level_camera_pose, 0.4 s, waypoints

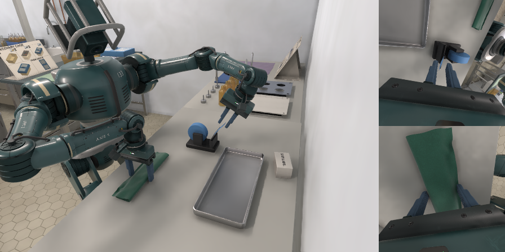R -195 546 666, -1 100 0, -91 -1 41, 71. L 112 434 817, -44 88 19, -80 -48 36, 21. Base. Camera 1440, -2 48 88, 100 5 0
R451636416499600500409499541071 L528608454456588519420452536021 B500500500

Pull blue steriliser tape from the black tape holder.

R451636416500600500409500541064 L528609454457588519419453535014
